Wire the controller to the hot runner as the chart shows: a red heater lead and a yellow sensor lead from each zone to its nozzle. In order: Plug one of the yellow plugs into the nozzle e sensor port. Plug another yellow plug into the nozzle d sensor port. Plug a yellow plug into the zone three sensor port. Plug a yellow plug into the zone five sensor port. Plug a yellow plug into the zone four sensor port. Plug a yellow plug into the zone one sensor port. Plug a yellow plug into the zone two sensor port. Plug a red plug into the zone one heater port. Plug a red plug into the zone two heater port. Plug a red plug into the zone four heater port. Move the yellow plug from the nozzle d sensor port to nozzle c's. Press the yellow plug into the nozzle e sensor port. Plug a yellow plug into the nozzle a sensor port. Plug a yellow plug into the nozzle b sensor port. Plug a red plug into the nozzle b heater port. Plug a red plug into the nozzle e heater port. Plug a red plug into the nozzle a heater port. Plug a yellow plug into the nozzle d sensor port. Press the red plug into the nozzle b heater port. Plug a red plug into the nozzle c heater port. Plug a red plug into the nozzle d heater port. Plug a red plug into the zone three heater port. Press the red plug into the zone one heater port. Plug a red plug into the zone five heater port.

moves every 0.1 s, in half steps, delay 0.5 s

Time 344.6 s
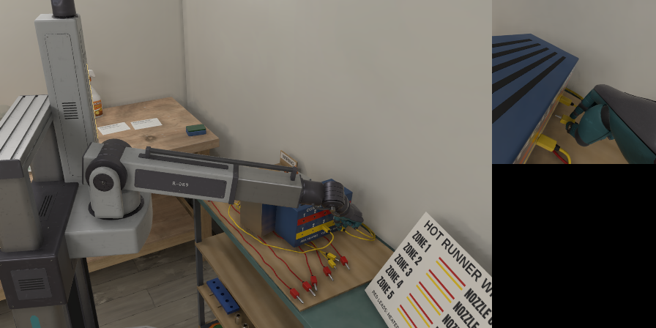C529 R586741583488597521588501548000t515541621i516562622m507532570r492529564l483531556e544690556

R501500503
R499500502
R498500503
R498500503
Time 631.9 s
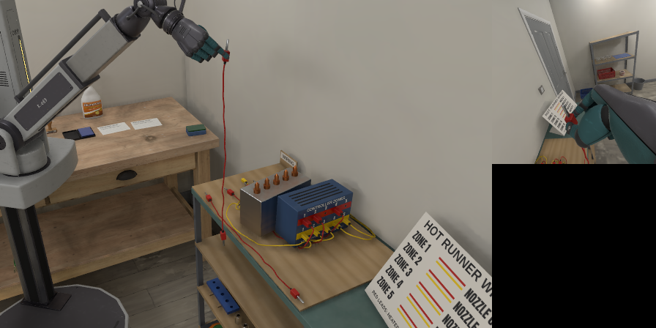C529 R489590564576561521527500404000t515540621i515564622m507533570r492529564l483531557e423578584

B502503498
B508511492
B517521483
B526531475
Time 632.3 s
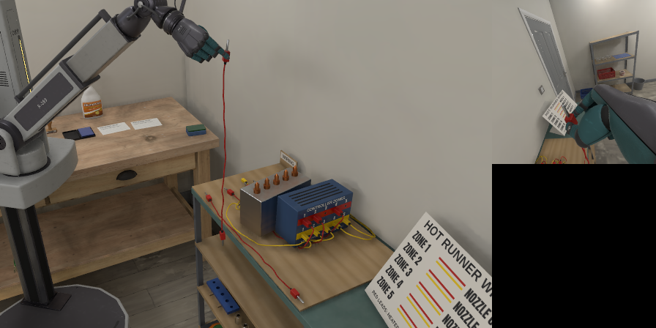C529 R489590564576561521527500404000t515540621i515564622m507533570r492529564l483531557e423579585

B532539468
B536544464
B537545464
B535543466
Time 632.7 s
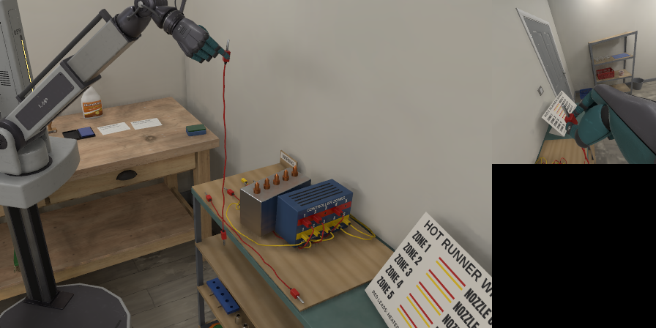C529 R490590563577561520525500403000t515540621i515564622m507533570r492529564l483531557e425579585

B531538469
B525530475
B516520484
B507509493
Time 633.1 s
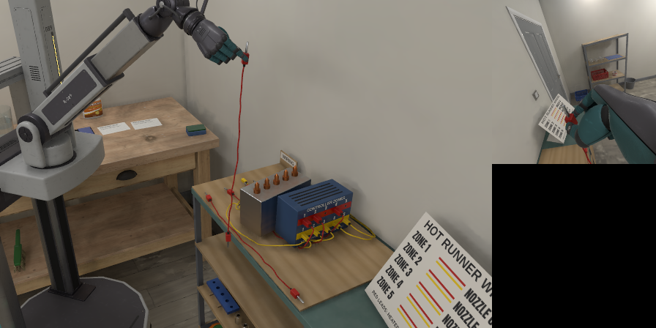C529 R503590560578561512516500401000t515540621i515564622m507533570r492529564l483531557e438579587

hold
hold
hold
hold
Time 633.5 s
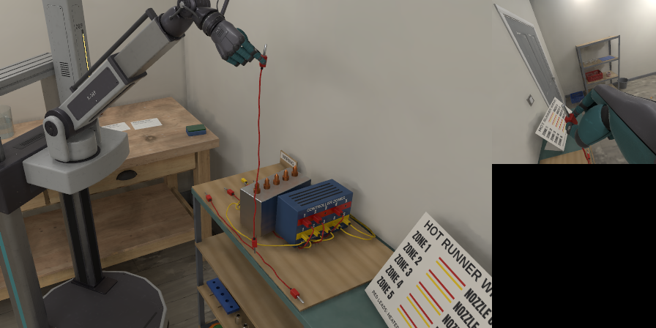C529 R514591555579562506507500400000t515540621i515564622m507533570r492529564l483531557e451579588

hold
hold
hold
hold
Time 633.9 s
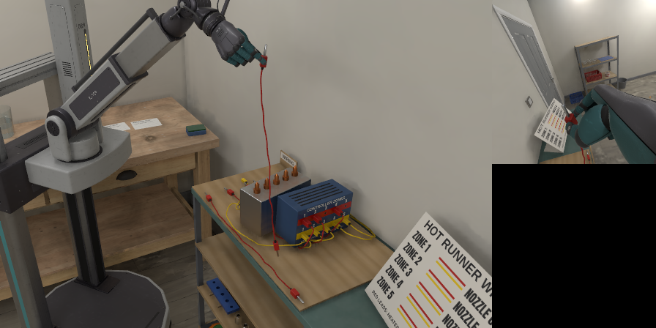C529 R513590554579561505507500400000t515540621i515564622m507533570r492529564l483531557e453579588

hold
hold
hold
hold
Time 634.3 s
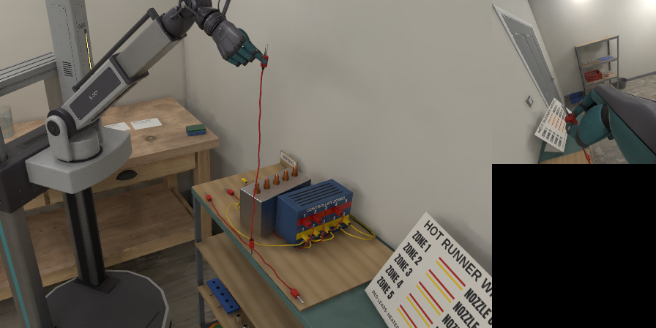C529 R514590555579561505507500400000t515540621i515564622m507533570r492529564l483531557e453579588

hold
hold
hold
hold
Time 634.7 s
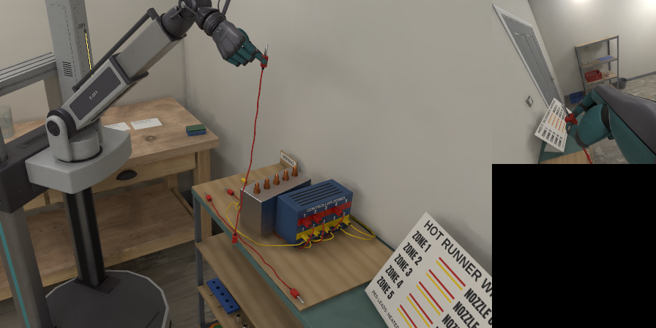C529 R514590555579561505507500400000t515540621i515564622m507533570r492529564l483531557e453579588

hold
hold
hold
hold
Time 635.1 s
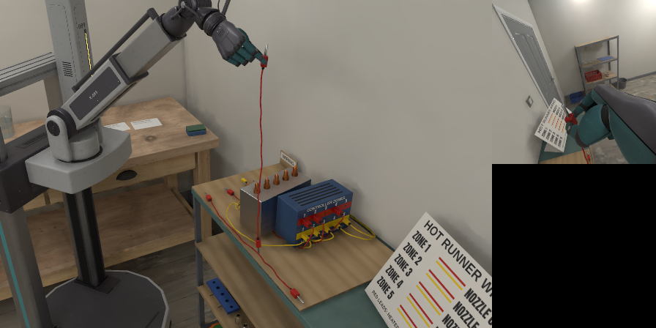C529 R514590555579561505507500400000t515540621i515564622m507533570r492529564l483531557e453579588

hold
hold
hold
hold
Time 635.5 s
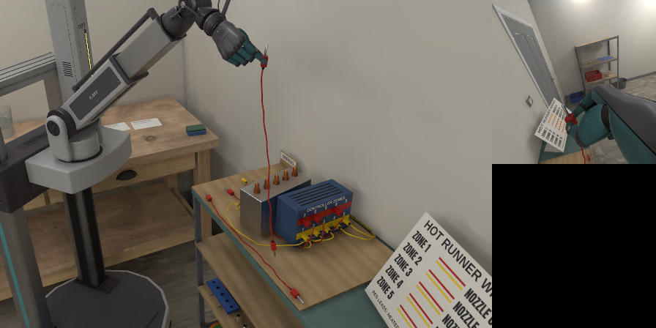C529 R514590555579561505507500400000t515540621i515564622m507533570r492529564l483531557e453579588

hold
hold
hold
hold
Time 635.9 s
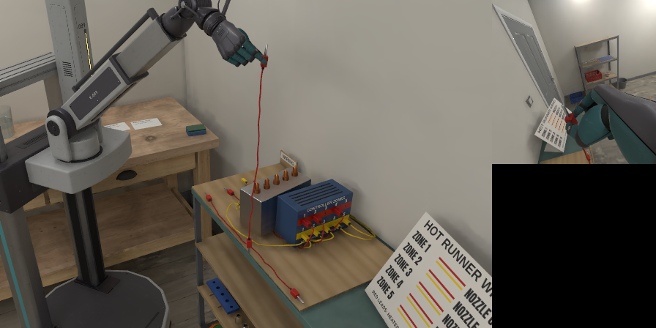C529 R514590555579561505507500400000t515540621i515564622m507533570r492529564l483531557e453579588

hold
hold
hold
hold
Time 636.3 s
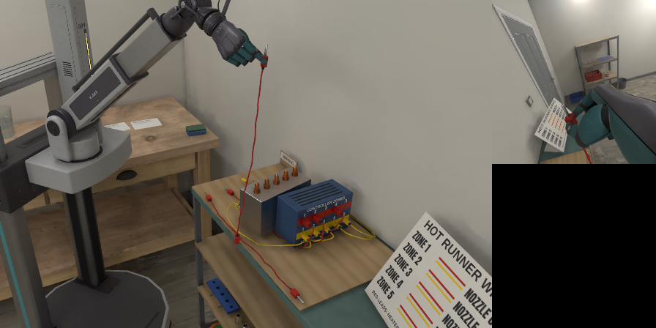C529 R514590555579561505507500400000t515540621i515564622m507533570r492529564l483531557e453579588

hold
hold
hold
hold
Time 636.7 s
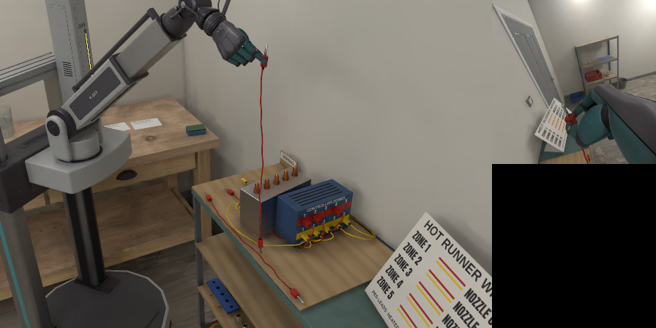C529 R514590555579561505507500400000t515540621i515564622m507533570r492529564l483531557e453579588

hold
hold
hold
hold
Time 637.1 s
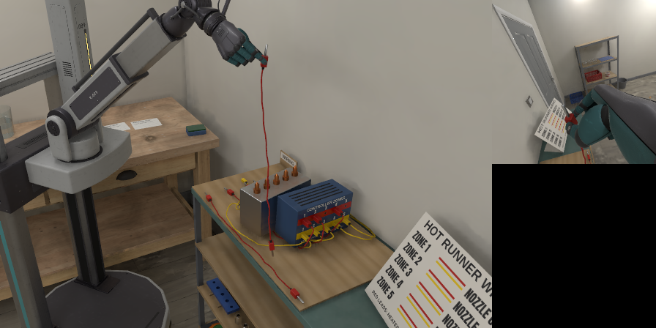C529 R514590555579561505507500400000t515540621i515564622m507533570r492529564l483531557e453579588

hold
R513500492
R526502486
R540504481
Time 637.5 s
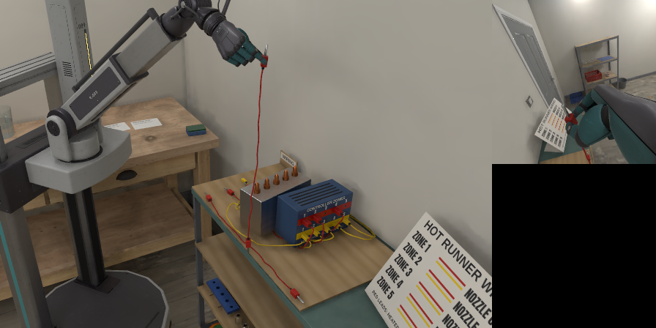C529 R514590555579561505507500400000t515540621i515564622m507533570r492529564l483531557e453579588

R548506479501500498500
R552506477
R553506475
R550504476498498499500
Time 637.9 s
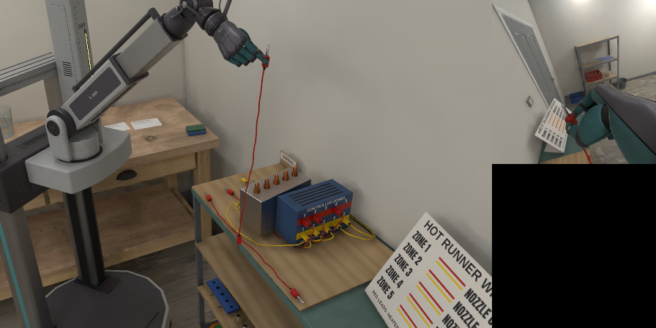C529 R515590554579561505507500400000t515540621i515564622m507533570r492529564l483531557e454578587

R550504476499498497500
R548506475
R550504476
R550504476
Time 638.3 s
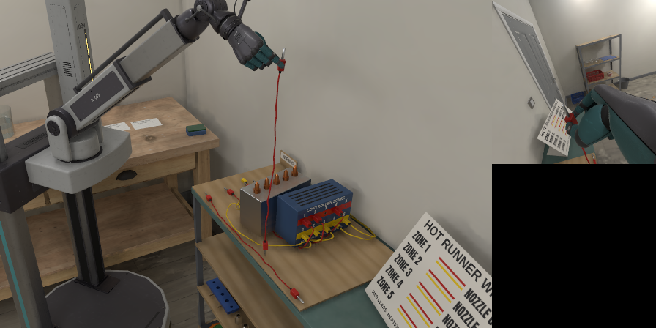C529 R524591550579561506507500400000t515540621i515564622m507533570r492529564l483531557e463579584

R549506478501500498500
R549506478
R549504478499500497500
R550504476
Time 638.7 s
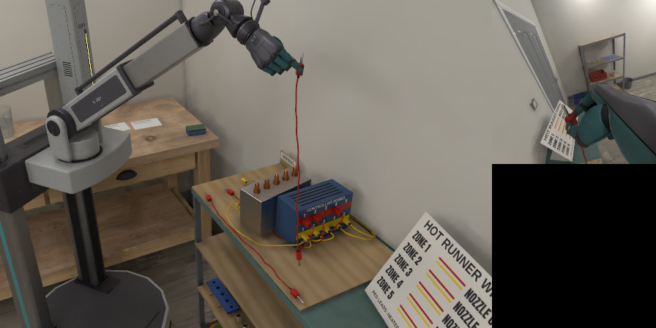C529 R537592544580560506508500400000t515540621i515564622m507533570r492529564l483531557e473579578

R547504476
R538504483501498498500
R525504488
R512508493500500500500
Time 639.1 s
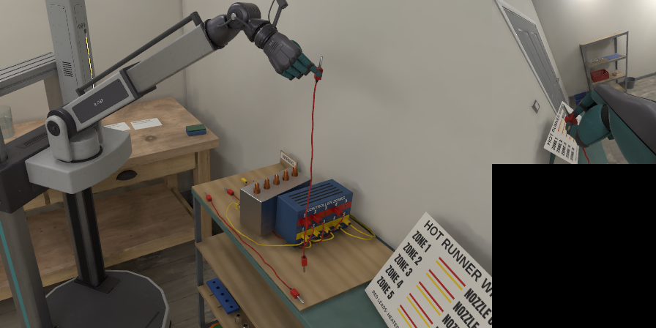C529 R548593540580560507508500400000t515540621i515564622m507533570r492529564l483531557e483580574

R504516498
R502524501499500502500
R499530502498500503500t505533480i509457477
R497530505499502504500
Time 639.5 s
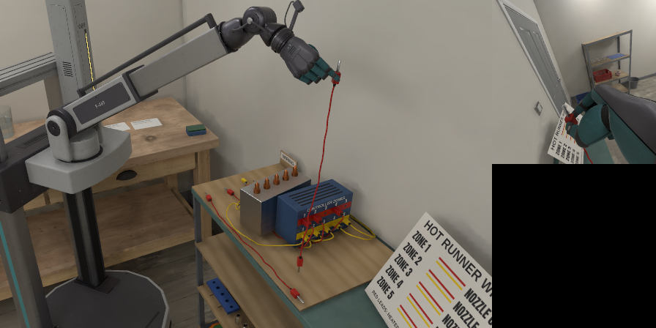C529 R557594536580559508509501400000t515540621i515564622m507533570r492529564l483531557e493580569

R493528510501502506500
R488526514501502506500
R483524518499502504500t506535479i509458478
R481524521499502504500
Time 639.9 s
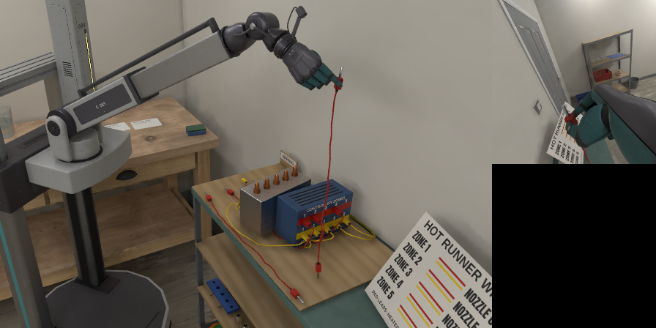C529 R558599536580560507509500400000t515540621i515564622m507533570r492529564l483531557e494583569

R482524524501502506500
R481522521500502507500
R481522521498502506500
R481522521499502504500
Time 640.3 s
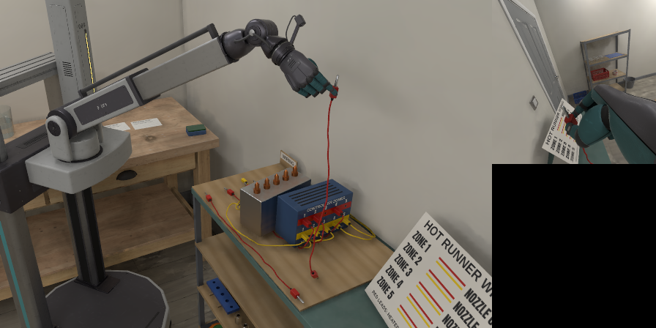C529 R556605538578563506507500400000t515539621i516563622m507533570r492529564l483531557e494588571

R482524519501502506500
R483524518501502506500
R484524516499504504500
R483526515499504504500
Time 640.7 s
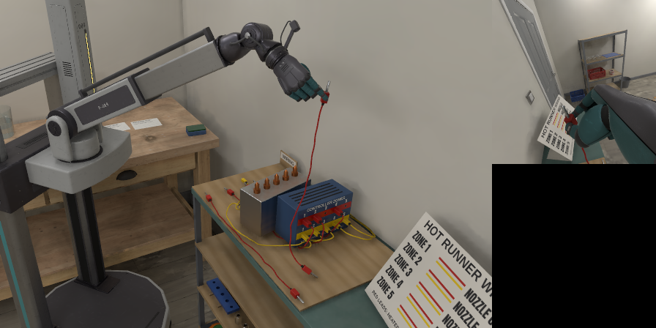C529 R552610543575566504506500400000t515539621i516563622m507533570r492529564l483531557e490591577

R483526515501502506500
R483526515501504506500
R484526513501504506500
R488520511499502504500
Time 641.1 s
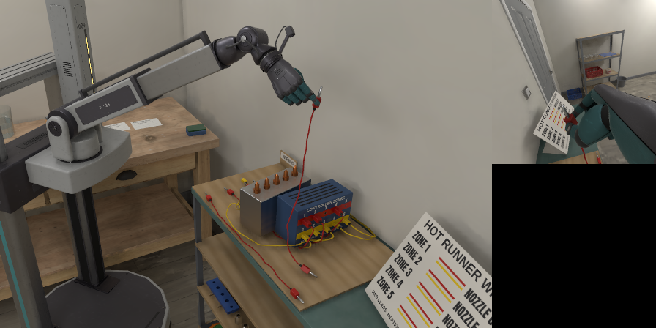C529 R548615548573568503504500400000t515539621i516563622m507533570r492529564l483531557e488595582

R491512506
R496506502
R500502500502500501500
hold
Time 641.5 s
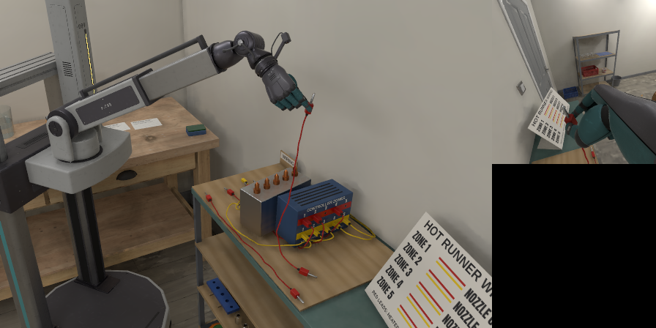C529 R544621552571571501501500400000t515539621i516563622m507533570r492529564l483531557e485599586

hold
hold
hold
R501500496
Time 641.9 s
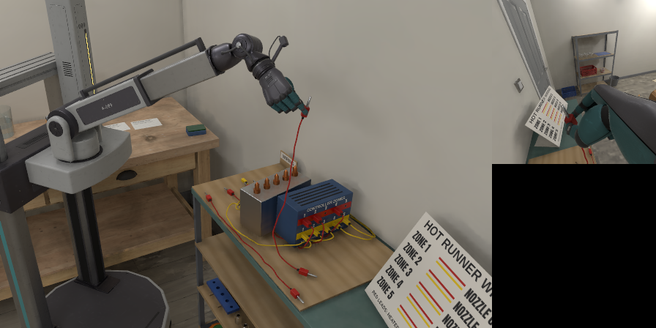C529 R542624553570572500500500400000t515539621i516563622m507533570r492529564l483531557e484602589

hold
hold
hold
R491512506499502502500
R482526517499504504500
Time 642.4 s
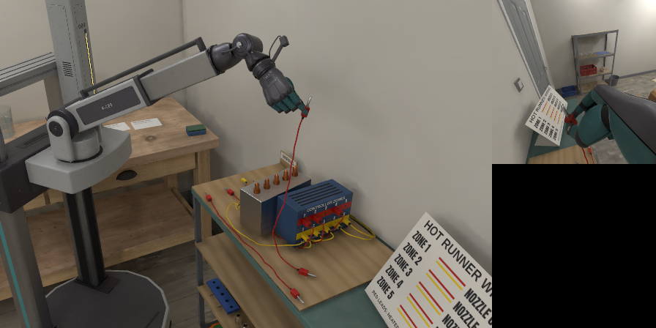C529 R542624553569572501500500400000t515539621i516563622m507533570r492529564l483531557e484601589

R474538528500506507500
R468546534500506510500
R465552537502506511500
R468552536502506508500
R470554537500506510500
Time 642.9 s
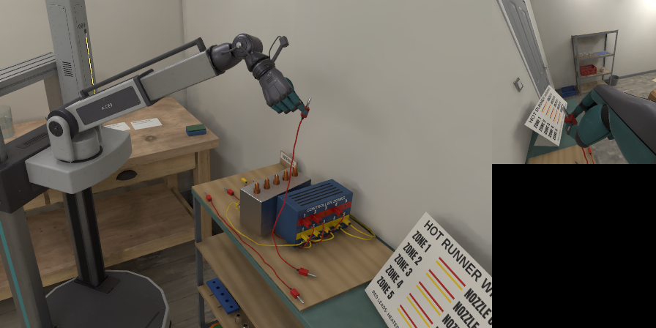C529 R542625554569572500500500400000t515539621i516563622m507533570r492529564l483531557e484602589

R468552536502506511500
R467552538502508511500
R467552538500508510500
R469552539500506510500
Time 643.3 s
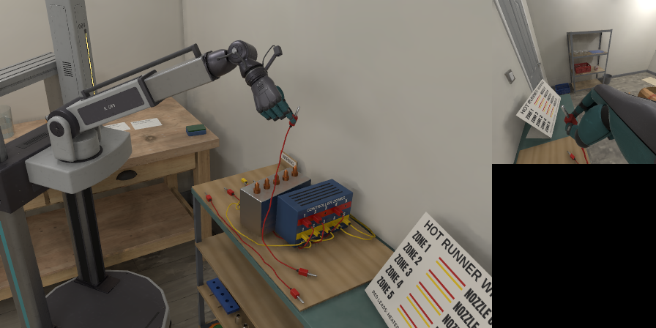C529 R535634561565576497495500400000t515539621i516563622m507533570r492529564l483531557e479609597

R468552536502506511500
R470552537502506511500
R471552539502506511500
R470552540502506511500
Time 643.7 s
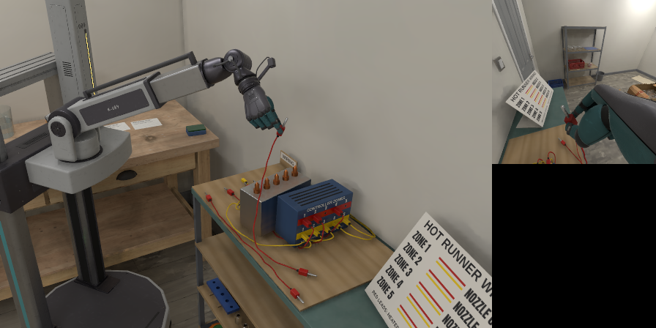C529 R528645569560580495491500400000t515539621i516563622m507533570r492529564l483531557e475618606

R469552539502506511500
R469550539504504512500
R469552539503504514500
R470552540503504514500t507536478
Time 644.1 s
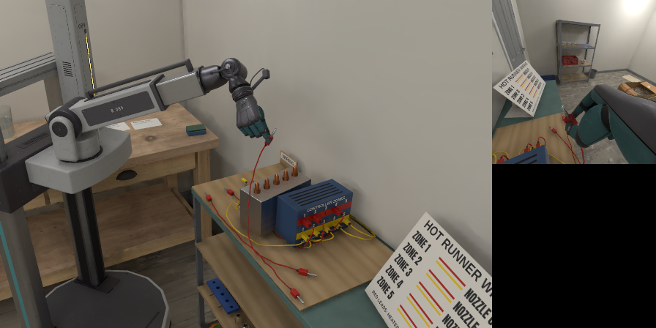C529 R520658579553585492485500401000t515539621i516563622m507533570r492529564l483531557e472626615

R472550541505504513500
R470550540505504513500
R470550540503502514500
R470552540503502514500
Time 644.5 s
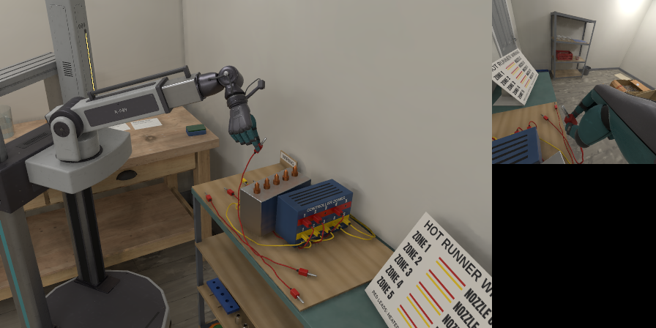C529 R513670588546589491481500402000t515539621i516563622m507533570r492529564l483531557e468634623

R471552539504504512500
R473554537504500512500
R476554539504496515500
R477554538504496515500
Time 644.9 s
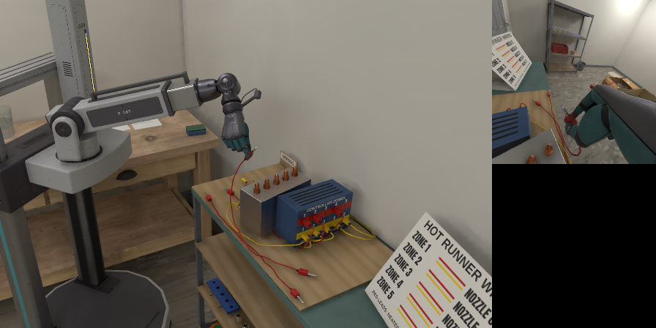C529 R506681598537593492478500402000t516539621i516563622m507533570r492529564l483531557e466642631

R479556539504494512500
R478556536504494512500
R480556537503496514500
R480554537503496514500
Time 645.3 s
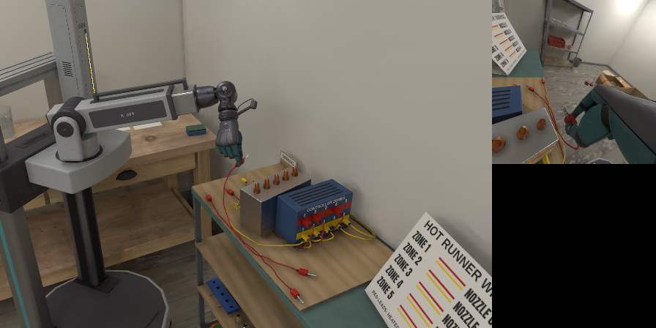C529 R500691606529595492476499403000t516539621i516563622m507533570r492529564l483531557e463651638

R479554539504494512500
R479556539504490512500
R478558543504484512500
R479560546502480511500
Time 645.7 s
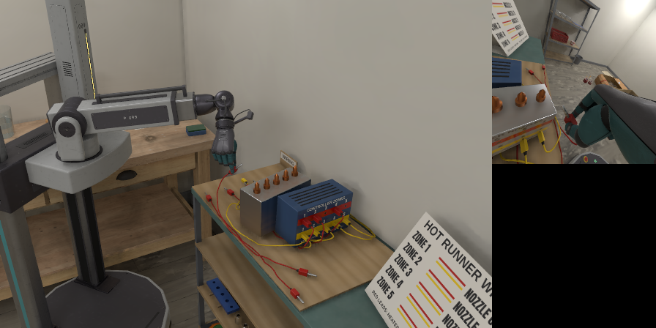C529 R493706616519598496481499402000t516539621i516563622m507533570r492529564l483531557e461660645

R477560548502478511500
R481558543502478511500
R486552534502478511500
R497546522500476510500
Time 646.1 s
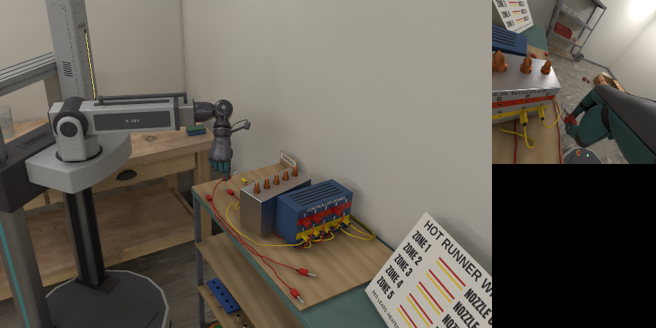C529 R488718626509600498486499401000t516539621i516563622m507533570r492529564l483531557e459669651

R505540513500476507500
R510536510501474506500
R512532508499474504500
R512528508499474504500
